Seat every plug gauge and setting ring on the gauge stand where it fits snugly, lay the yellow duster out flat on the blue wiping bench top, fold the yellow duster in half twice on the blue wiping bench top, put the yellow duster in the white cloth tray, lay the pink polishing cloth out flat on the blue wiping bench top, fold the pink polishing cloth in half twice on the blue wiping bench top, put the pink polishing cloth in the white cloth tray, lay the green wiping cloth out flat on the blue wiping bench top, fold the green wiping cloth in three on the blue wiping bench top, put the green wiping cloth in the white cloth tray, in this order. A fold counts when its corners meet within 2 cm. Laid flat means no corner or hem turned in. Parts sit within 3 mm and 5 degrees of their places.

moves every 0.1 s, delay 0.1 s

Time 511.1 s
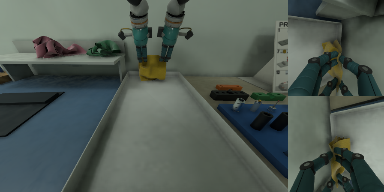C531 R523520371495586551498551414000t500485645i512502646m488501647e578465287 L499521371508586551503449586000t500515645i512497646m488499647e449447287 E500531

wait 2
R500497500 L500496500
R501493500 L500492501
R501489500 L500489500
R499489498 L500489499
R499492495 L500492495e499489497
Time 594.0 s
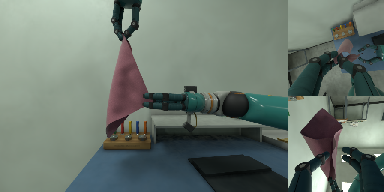C500 R503504321400495507493500400031t500475645i512523647m488523647e610516261 L481449333478593530592530474000t500505645i512497647m488500647e445418264 E500500

R499499501t500505500i500495500m500495500
hold
R499499501i500495500m500495500
R499499501t500505500i500495500m500495500
Ri500495500m500495500
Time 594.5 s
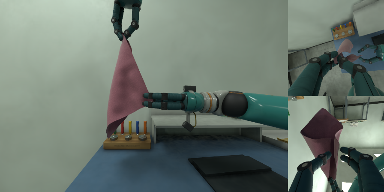C500 R502503322400495507493500400021t500480645i512518647m488518647e609516262 L481449333478593530592530474000t500505645i512497647m488500647e445418264 E500500

Rt500505500i500495500m500495500
Rt500505500i500495500m500495500
Rt500505500i500495500m500495500
Rt500505500i500495500m500495500
Rt500505500i500495500m500495500
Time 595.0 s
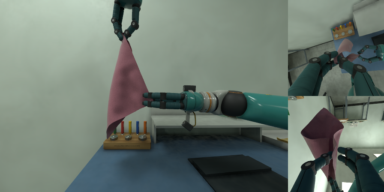C500 R502503322400495507493500400005t500488645i512511647m488510647e609516262 L481449333478593530592530474000t500505645i512497647m488500647e445418264 E500500

Rt500505500i500495500m500495500
Rt500505500i500495500m500494500
Rt500505500i500495500m500494500
Rt500505500i500494500m500494500
Rt500506500
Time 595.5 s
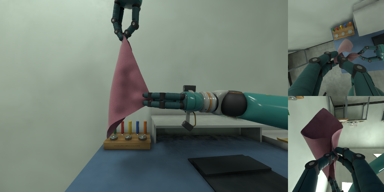C500 R502503322400495507493500400000t500493646i512505647m488505648e609516262 L481449333478593530592530474000t500505645i512497647m488500647e445418264 E500500

Rt500506497i500495498m500493497
Rt500513493i500490495m500488494
Rt500519490i500485493m500483492
hold
hold
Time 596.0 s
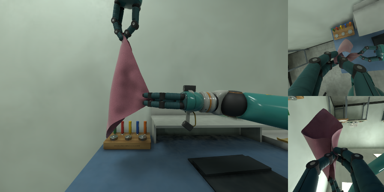C500 R502503322400495507493500400000t500494646i512502647m488504648e609516262 L481449333478593530592530474000t500505645i512497647m488500647e445418264 E500500

hold
hold
hold
hold
R502500501500500499500 L499501500500498499500
R503500503500500497500 L498503501499495498500
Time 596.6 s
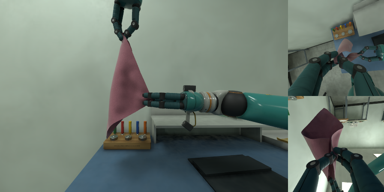C500 R502503322400496507493500400000t500494646i512501647m488503648e609516262 L481449332478593530592530475000t500505645i512497647m488500647e445419264 E500500

R505498504500500494500 L495505502498491496500
R507497505500500493500 L493507503498488494500
R507497505501500492500 L493507503498486494500
R507497505501499491500 L493508503497486494500
R508496505500499491500 L494509503497486494500
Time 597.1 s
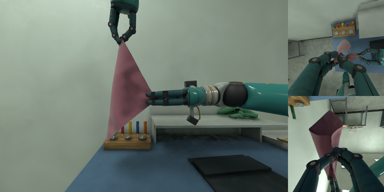C500 R506502324401508506494502400000t500494646i512501647m488503648e612506264 L478453334481596521598520494000t500505645i512497648m488501646e444421266 E500500

R508497505500500492500 L492509503498486493500
R507497504501500492500 L492509503498486493500
R507496504501500492500 L492508502497486494500
R507496505500500491500 L493508502497487494500
R507496506500500491500 L493509502498487493500
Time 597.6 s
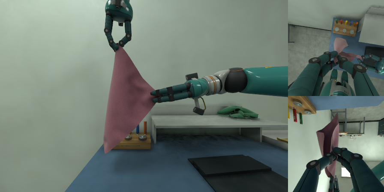C500 R510501326403522506494504400000t500495646i512501647m488504648e614498266 L474457335488598514598510517000t500505645i512496648m488501646e441424268 E500500

R507495506501499492500 L493509502498486493500
R507496505501499492500 L494509502497486494500
R506496505500500491500 L495509503497486494500
R505496505500500491500 L495509503497486494500
R505495504501500492500 L495509502497486493500e491502501
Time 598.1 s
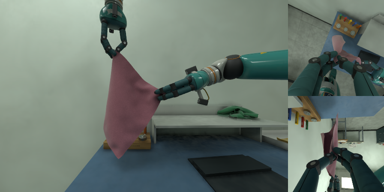C500 R513499330408539506496505400000t500495646i512501647m488504648e613487268 L471463336498600506590499544000t500505645i512496648m488502646e436427271 E500500

R505495505501500492500 L495510502498486493500
R505495506500500492500 L495509502498486494500
R505494506500500491500 L495509502497487494500
R504495505500500491500 L495510503497487493500
R504495505501499492500 L495510502498486493500
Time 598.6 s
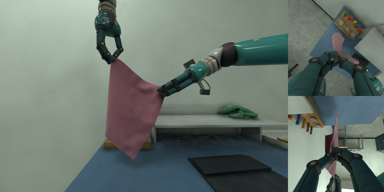C500 R516496333415552506497507400000t500495646i512501647m488504648e611478271 L468468337510600503575491565000t500505645i512496648m488502646e430429271 E500500

R503495505501499492500 L495510502498486493500i500516492
R503495505501500492500 L495510502497486494500
R503495505500500491500 L496511502497486494500
R503495505500500491500 L497512501497487493500
R503495505501500492500 L496511502498486493500
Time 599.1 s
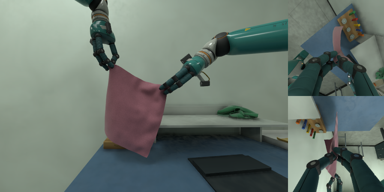C500 R518494335423563506499508400000t500495646i512501647m488504648e608473273 L467473338520598502557487581000t500505645i512496648m488502646e423430271 E500500

R503495505501500492500 L496510502498486493500
R503494505500500491500 L497510501497486494500
R502493505500500492500 L497511501497486494500
R502495505501500492500 L498512501497487493500
R502495505501499492500 L497512501498487493500
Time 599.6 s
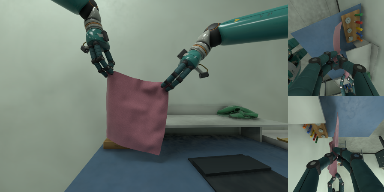C500 R520491338433574507500509400000t500495646i512501647m488504648e603466276 L465479339531595504532486594000t500505645i512496648m488502646e415433270 E500500

R502494505500499491500m500484492 L498512501498486494500e487501494
R502494505500500491500 L498511501497486494500
R502494505501500492500 L498511501497486493500
R502496505501500492500 L498513501497487493500
R500495504501500494500 L499508501498490495500
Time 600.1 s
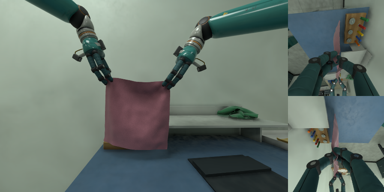C500 R521489341445583507503510401000t500495646i512501647m488504648e596461278 L464486339541591509506488599000t500505645i512496648m488502646e408435268 E500500

R500495503500500496500 L500504501499493497500
L500502500
R500499500500500499500 L500501500
R500500500
hold
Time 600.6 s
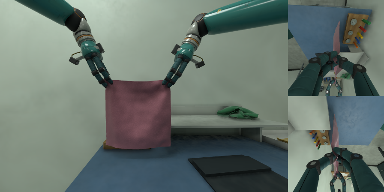C500 R521487342450586508503510401000t500495646i512501647m488504648e593458279 L464487340543589511497489599000t500505645i512496648m488502646e405436267 E500500

hold
E500501
E500513
E500533
E500548
E500543
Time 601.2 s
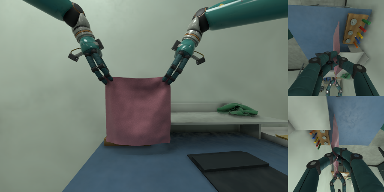C502 R523487341450586508503511401000t500495646i512501647m488504648e594457278 L466487339543589511497489599000t500505645i512496648m488502646e407435266 E500503

hold
hold
hold
hold
hold
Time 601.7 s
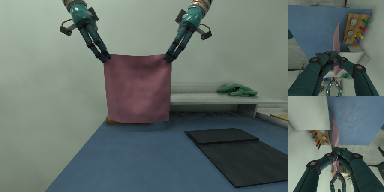C512 R523482341450586508503511401000t500495646i512501647m488504648e594453278 L465482339543589511497489599000t500505645i512496648m488502646e406431266 E500511

hold
R500501500 L500501500
R500504501 L500505501
R501509502499500500500 L499510502499500500500
R501516503498500500500 L499516503498500500500
R501521503498500500500 L499521503498500500500
R501524500 L500523500
